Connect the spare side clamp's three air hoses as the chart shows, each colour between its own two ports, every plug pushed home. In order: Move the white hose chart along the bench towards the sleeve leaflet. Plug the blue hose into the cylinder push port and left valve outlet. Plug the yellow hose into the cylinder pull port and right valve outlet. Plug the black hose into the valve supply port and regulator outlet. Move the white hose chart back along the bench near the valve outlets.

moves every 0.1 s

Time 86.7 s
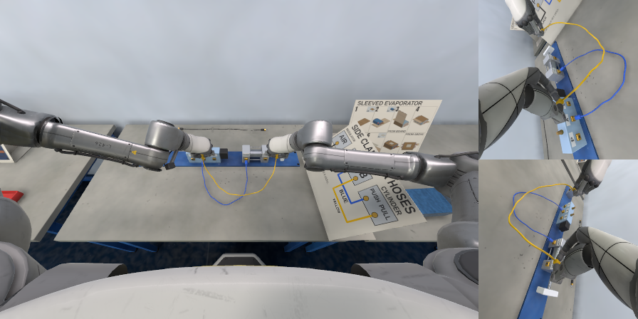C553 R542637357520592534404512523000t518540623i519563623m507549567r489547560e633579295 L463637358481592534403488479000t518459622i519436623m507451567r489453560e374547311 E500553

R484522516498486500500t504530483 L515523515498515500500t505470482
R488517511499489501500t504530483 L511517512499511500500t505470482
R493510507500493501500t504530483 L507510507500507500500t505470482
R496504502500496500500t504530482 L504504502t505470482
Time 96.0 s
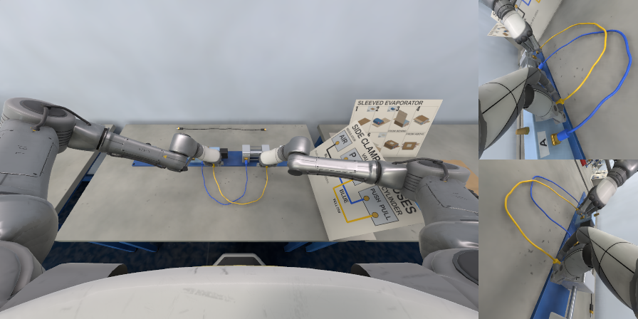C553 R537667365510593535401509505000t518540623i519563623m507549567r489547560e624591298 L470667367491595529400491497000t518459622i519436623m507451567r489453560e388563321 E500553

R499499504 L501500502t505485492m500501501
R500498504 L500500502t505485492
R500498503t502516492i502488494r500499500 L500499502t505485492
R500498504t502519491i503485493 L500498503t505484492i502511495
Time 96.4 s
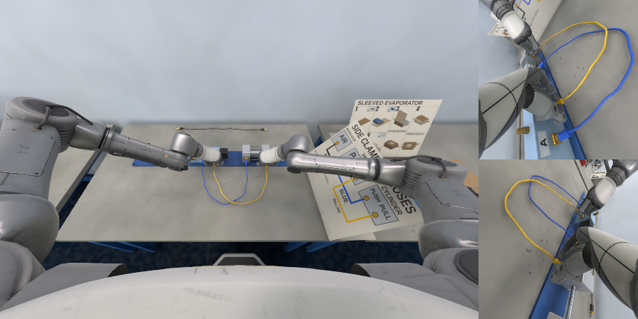C553 R536667366510593534401509505000t518540622i519563623m507549567r489547560e623590300 L470667368491595529400491497000t518459622i519436623m507452568r489454560e389563322 E500553

R500499505t503522489i504482491 L501498504t505483491i502512495
R501499506t503525487i504479488 L501497505t506479489i503515493
R501499506t504528485i505477486 Lt506476487i504518491
Rt504530483i506474484 Lt506474485i504521489
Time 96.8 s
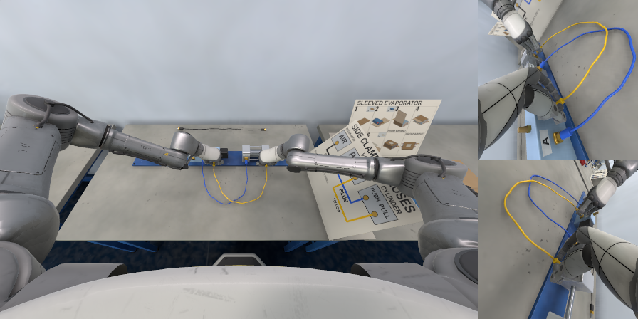C553 R537667367510594534401509505000t518540622i519563623m507549567r489547560e623590302 L470667370491595529400491496000t518459622i520436623m507452568r489454560e390562323 E500553

Rt504531482 Lt506471483i504524486
Rt504531482 Lt507469481i504525484
Rt504531482
Rt504531482 Li505525485
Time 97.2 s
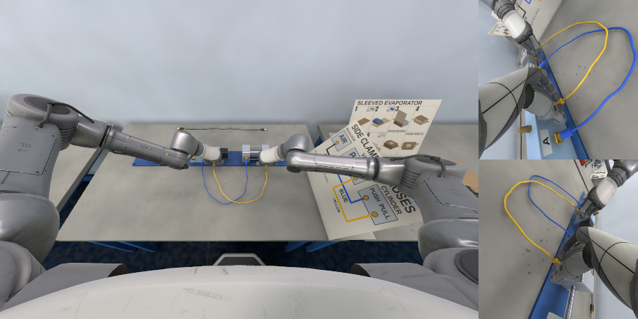C553 R536667367510594534401509505000t518540622i519563623m507549567r489546560e623590301 L470667370491595529400491497000t518459622i519436623m507452568r489454560e390562323 E500553

R501499504t504531482
R501499501t504531482
R501499498t504531482
R499499496t504531482
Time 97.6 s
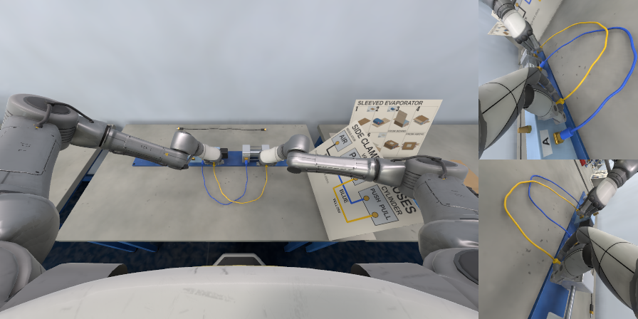C553 R537667366510593534401509505000t518540622i519563623m507549567r489546560e623591300 L470667369491595529400491497000t518459622i519436623m507452568r489454560e390562322 E500553

R498498496t504530482
R499498497t503526486i504479488r500501500
Rt502520490i503484492m500500499r500501499
Rt502515493i502489495
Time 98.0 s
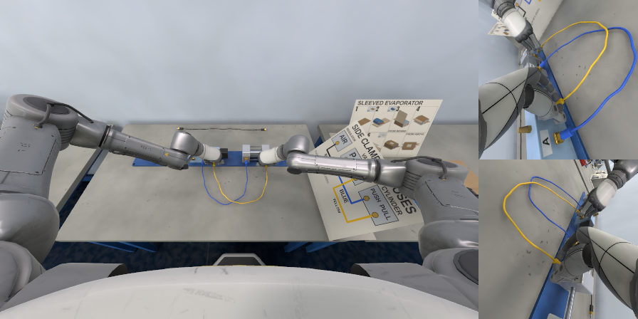C553 R536667365510593534401509505000t518540622i519563623m507549567r489547559e623591300 L470667369491595529400491497000t518459622i519436623m507452568r489454560e390562322 E500553

Rt502515493
Rt502515493m500500501
Rt502515493r500499501
Rt502515493
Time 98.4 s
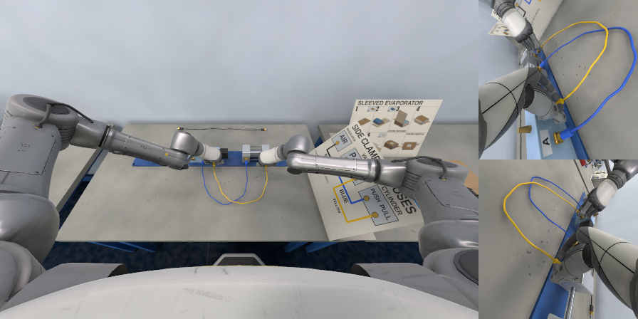C553 R536667365510593534401509505000t518540622i519563623m507549567r489547559e623591300 L470667369491595529400491497000t518459622i519436623m507452568r489454560e390562322 E500553

R500499501
R500500502
R499500502
R500499502
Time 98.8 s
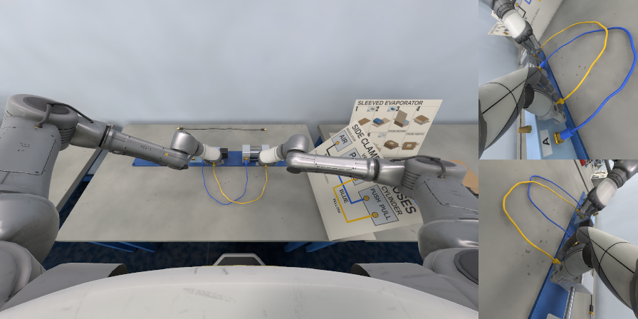C553 R536667366510593534401509505000t518540622i519563623m507549567r489546560e623591300 L470667369491595529400491497000t518459622i519436623m507452568r489454560e390562322 E500553

R500499504t502516493m500499500
R500499505t502519491i502485493
Rt503522489i503482491
Rt504525487i504479489
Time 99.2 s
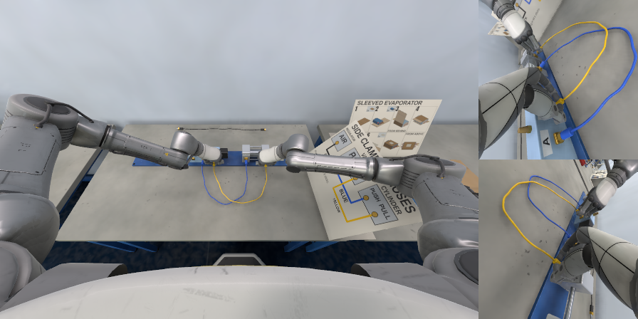C553 R536667367510594534401509505000t518540622i519563623m507548567r489546560e623591301 L470667370491595529400491497000t518459622i519436623m507452568r489454560e390562323 E500553

Rt504528485i505477486
Rt504530482i506474483
Rt504531482
Rt504531482
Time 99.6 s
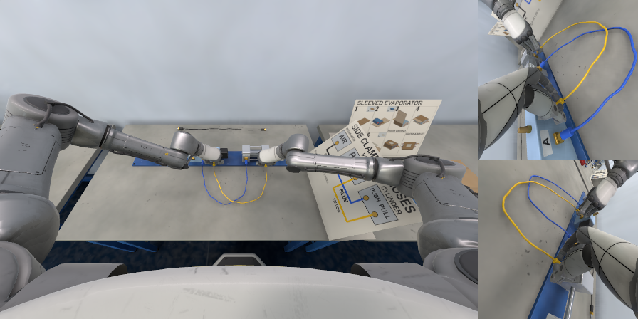C553 R536667367510594534401509505000t518540622i519563623m507548567r489546560e622591301 L470667370491595529400491497000t518459622i519436623m507452568r489454560e390562323 E500553

R501499503t504530482
R501499499t504530482
R501499496t504530483
R502499496t504530483
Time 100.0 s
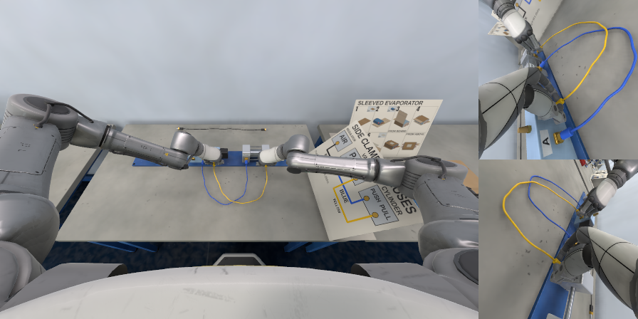C553 R536667366510593534401509505000t518540622i519563623m507548567r489546560e623591300 L470667369491595529400491497000t518459622i519436623m507452568r489454560e390561322 E500553

R502499498t503525487i504479488
R501499501t502520490i503484491m500501498r500501499
R500499503t502515493i502488495
R500499503t502515493m500501500
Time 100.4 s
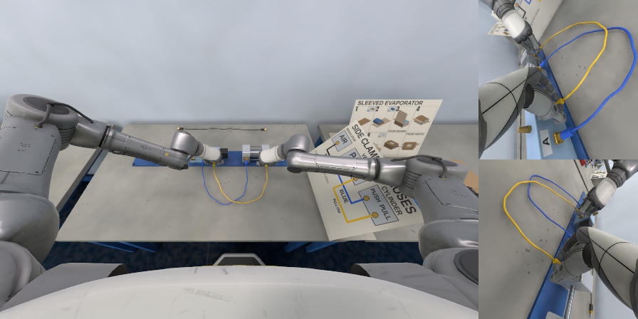C553 R537667367510593534401509505000t518540622i519563624m507549566r489547559e623590300 L470667369491595529400491497000t518459622i519436623m507452568r489454560e390562322 E500553

R500499503t502515493m500500501
Rt502516493i502488494r500499501
Rt502519491i502485492m500499501
Rt503522489i504482490
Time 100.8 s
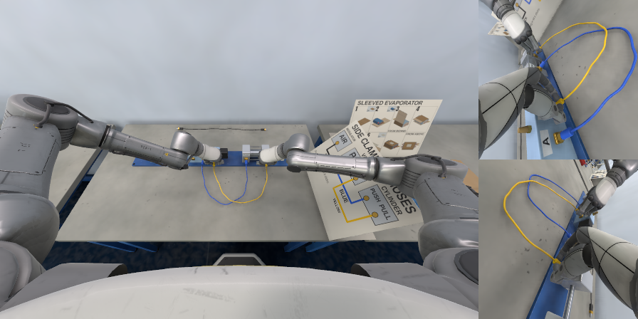C553 R536667367510593534401509505000t518540622i519563624m507549567r489546560e623590301 L470667369491595529400491497000t518459622i519436623m507452568r489454560e390562322 E500553

Rt503525487i504479488
R501499501t503527485i505476486
Rt504530483i506474483
Rt504530482i505473482
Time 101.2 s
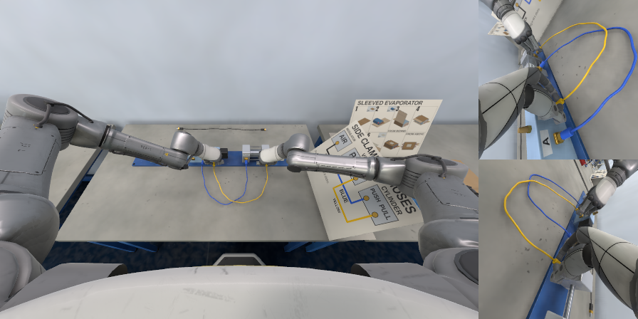C553 R537667367510593534401509505000t518540622i519563624m507549567r489546560e623590301 L470667369491595529400491497000t518459622i519436623m507452568r489454560e390562322 E500553

Rt504530482
R499499501501500498500t504530482 L501499501502500503500
R499500501502500495500t504530483 L501499501504501505500
R498500503504499492500t504530483 L502498503505501508500
